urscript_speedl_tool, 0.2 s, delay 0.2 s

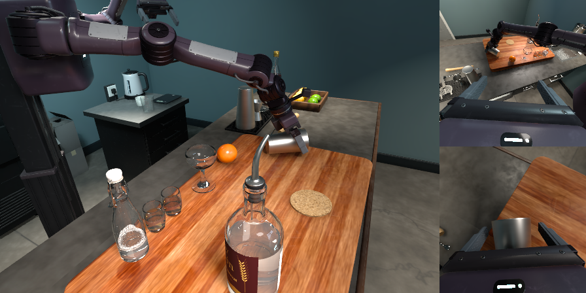R 242 413 796, 47 88 2, 7 -1 -100, 110. L -220 49 1114, 43 58 -69, -82 -7 -57, 110. Camera 495, -2 47 88, 100 4 0

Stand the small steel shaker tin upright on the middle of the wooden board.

speedl(in_tool([0.003, 0.000, 0.001, 0.00, 0.00, 0.00]), a=5) # right
rq_move(0) # right
speedl(in_tool([0.000, 0.000, 0.000, 0.00, 0.00, 0.00]), a=5) # left
rq_move(0) # left
